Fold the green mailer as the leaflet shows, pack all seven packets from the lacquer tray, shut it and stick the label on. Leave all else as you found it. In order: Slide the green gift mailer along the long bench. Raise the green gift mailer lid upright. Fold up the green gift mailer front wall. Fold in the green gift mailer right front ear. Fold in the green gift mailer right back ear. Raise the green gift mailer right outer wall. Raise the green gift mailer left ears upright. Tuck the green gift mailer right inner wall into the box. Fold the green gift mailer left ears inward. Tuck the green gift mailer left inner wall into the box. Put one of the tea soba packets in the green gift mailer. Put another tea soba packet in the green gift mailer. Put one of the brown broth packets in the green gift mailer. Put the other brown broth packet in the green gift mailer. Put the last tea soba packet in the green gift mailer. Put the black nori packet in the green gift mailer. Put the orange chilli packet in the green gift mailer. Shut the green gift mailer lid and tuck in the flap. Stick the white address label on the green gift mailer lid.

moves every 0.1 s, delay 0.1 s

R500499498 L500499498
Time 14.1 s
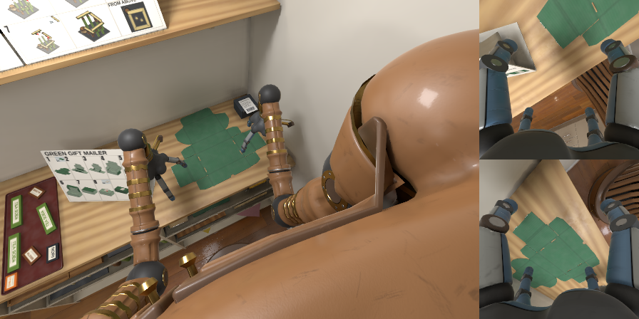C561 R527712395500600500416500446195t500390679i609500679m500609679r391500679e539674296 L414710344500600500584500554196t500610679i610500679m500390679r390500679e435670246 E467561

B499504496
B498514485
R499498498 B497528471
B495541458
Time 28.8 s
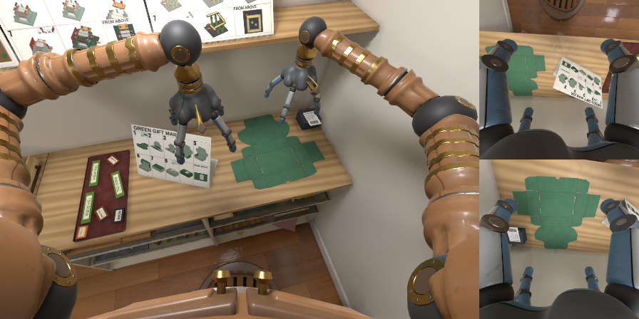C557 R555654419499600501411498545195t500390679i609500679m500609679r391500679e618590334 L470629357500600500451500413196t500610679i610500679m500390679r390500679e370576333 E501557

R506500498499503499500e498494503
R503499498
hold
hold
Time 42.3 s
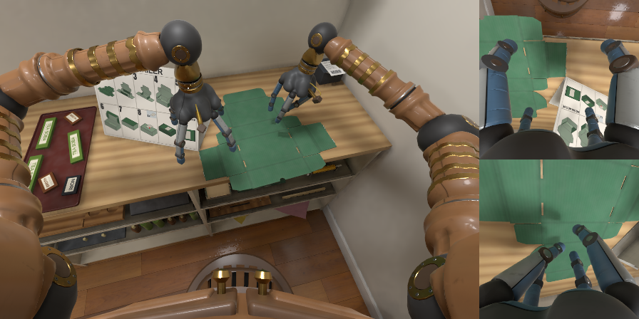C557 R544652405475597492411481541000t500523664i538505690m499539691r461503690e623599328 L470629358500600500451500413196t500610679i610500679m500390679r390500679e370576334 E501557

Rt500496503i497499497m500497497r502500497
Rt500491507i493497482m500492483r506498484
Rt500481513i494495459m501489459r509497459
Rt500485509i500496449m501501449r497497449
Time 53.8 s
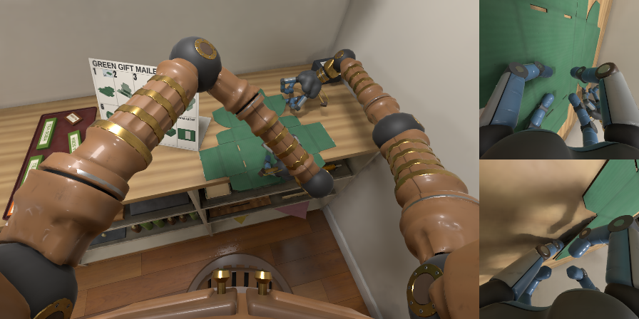C557 R551673444433574504426433505015t500499679i534500632m500534632r466500632e601608338 L535668368477559578421443520061t500544679i538508677m494464677r456500679e475568352 E501557

R479499497t500501500 Li511489503m509484504
R490499498 Li512488503m509483504
R498492498501499501500 Li512487503m510482504
R501481497500498502500t500502499 Li513486503m511481504
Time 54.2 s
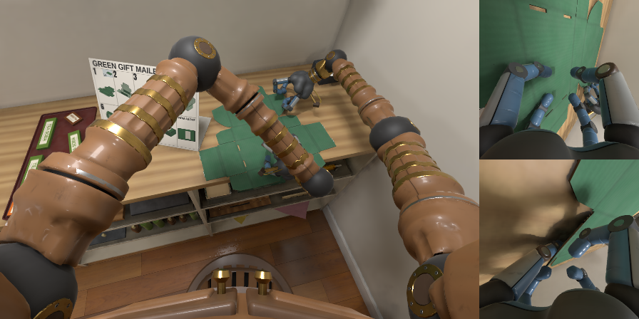C557 R545673444433574504426433505016t500499679i534500632m500534632r466500632e601610337 L535668368477559578420443520062t500544679i540507678m495462678r456500679e475567352 E501557

R502469495500496504500e505487505 L499508500i513486502m512480504
R502461494500494506500 Li513485502m513480503
R504456491500490510500 Li514484502m513479503
R506451484501487515500t500503498 Li514483502m514478503
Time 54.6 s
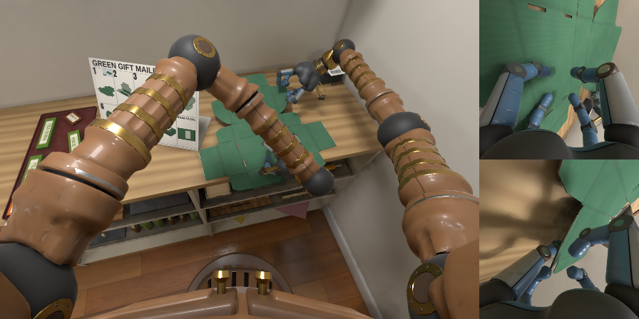C557 R546659442428569499431428499017t500498680i534500632m500534632r466500631e604606338 L535667369477559578421443520063t500544679i541506678m497461678r456500679e475567353 E501557

R504461484501488514500t500504498 Li515482502m514477503
R502481491501494508500t500505497 Li515481503m515476504
R498494497500498503500t500505497 Li515481503
R498499498t500506497 Li515480503m515475504
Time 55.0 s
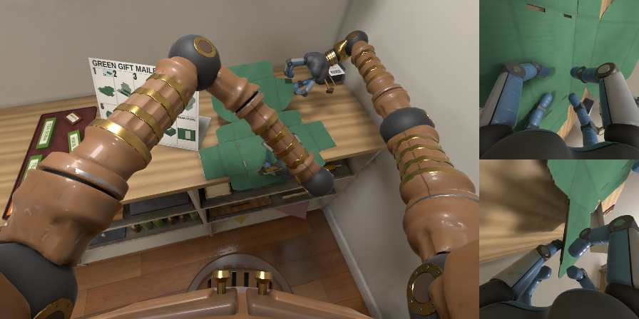C557 R548646437419558491443419490016t500498680i534500632m500534632r466500631e605603339 L535667369477558578421442520065t500544679i542504678m498460678r456500679e475567353 E501557

Li515479503m516475504
Li516478502m516474504
Rt500505497 Li516478502
Li516477502m516474503
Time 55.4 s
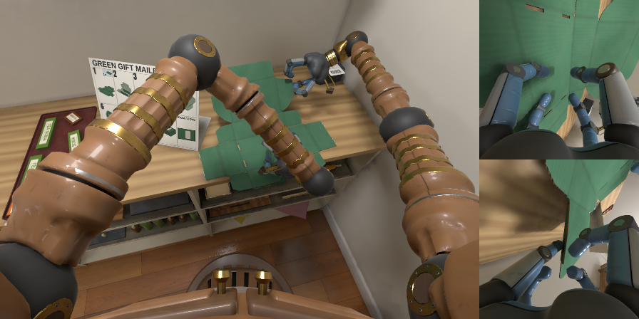C557 R548646437419558491443418490015t500500679i534500632m500534632r466500631e604603339 L535667369477558578421442520066t500544679i543503678m499459678r456500679e475567353 E501557

Lm516473503
Li516476502m517473503
hold
Lm517473503
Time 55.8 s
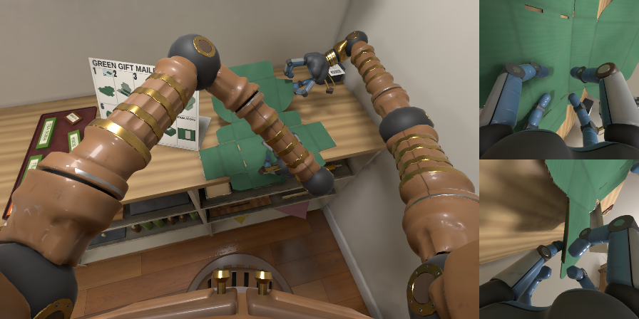C557 R548646437419558491443418490014t500500679i534500632m500534632r466500631e604603339 L534667369477558578421442519067t500544679i543502679m499458678r456500679e475566353 E501557

Li515476501
R500498498500499501500 Lm517473503
R505486484501493509500t500503498 Li515475501
R512471467503487519500 Lm517473503
R515470458504488518500e521515483
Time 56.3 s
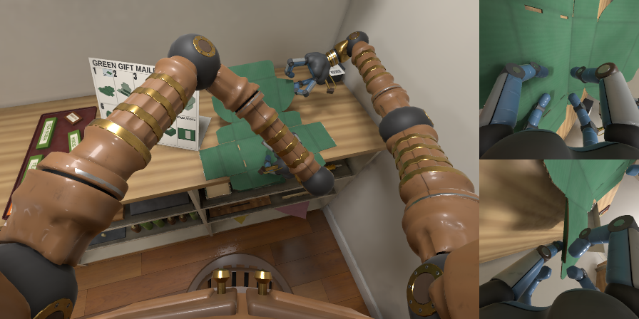C557 R549644434416553487448415487014t500501678i534500632m500534632r466500631e605603338 L535666369477558578421442519068t500544679i544501679m499457679r456500679e475566353 E501557

R514477458504492511500 Li515475501
R513482457504494505500t500502499 Lm518473503
R514488452502496502500 Lm518472503
R516494446500497500500e527528460 Li515474501
